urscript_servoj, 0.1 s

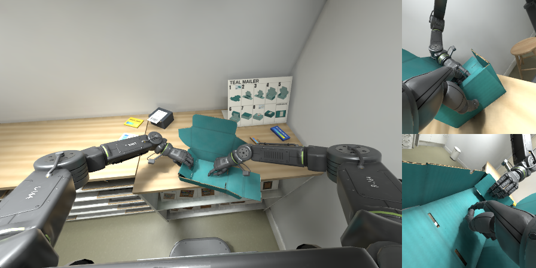R joints 65 45 -105 93 106 -31 -59, 435 -112 868, 0 3 -100, 5 100 3, 0, tips 28 65 79, 24 92 102, 4 33 54, -9 32 49, -18 31 46. L joints 64 33 -97 72 -42 55 80, 462 56 905, -10 -29 -95, 30 90 -31, 30, tips 13 -21 104, 18 -64 105, 3 -64 105, -10 -64 102, -23 -60 92. Torso joints 842. Base. Head -3 48. Camera 131 -4 1511, 67 -3 -74, -5 -100 0
servoj([1.1386, 0.7809, -1.8273, 1.6237, 1.8568, -0.5417, -1.0303]) # right
rq_move(255) # right
set_thumb([0.028, 0.065, 0.079]) # right
set_index([0.024, 0.092, 0.102]) # right
set_middle([0.004, 0.033, 0.054]) # right
set_ring([-0.009, 0.032, 0.049]) # right
set_little([-0.018, 0.031, 0.046]) # right
servoj([1.1118, 0.5723, -1.6852, 1.2594, -0.7334, 0.9570, 1.4048]) # left
rq_move(159) # left
set_thumb([0.013, -0.021, 0.104]) # left
set_index([0.018, -0.064, 0.105]) # left
set_middle([0.003, -0.064, 0.105]) # left
set_ring([-0.010, -0.064, 0.102]) # left
set_little([-0.023, -0.060, 0.092]) # left
set_torso([0.842])
set_base([0.000, 0.000, 0.0000])
set_head([-0.0520, 0.8373])

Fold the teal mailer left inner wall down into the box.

servoj([1.1469, 0.7660, -1.8540, 1.6120, 1.8216, -0.5453, -1.0047]) # right
set_thumb([0.028, 0.066, 0.079]) # right
set_index([0.024, 0.073, 0.107]) # right
servoj([1.1250, 0.5662, -1.6999, 1.2559, -0.7505, 0.9520, 1.4241]) # left
rq_move(209) # left
set_thumb([0.014, -0.039, 0.099]) # left
set_index([0.017, -0.050, 0.102]) # left
set_middle([0.003, -0.056, 0.103]) # left
set_ring([-0.010, -0.063, 0.102]) # left
set_base([0.000, 0.000, 0.0002])
set_head([-0.0547, 0.8372])
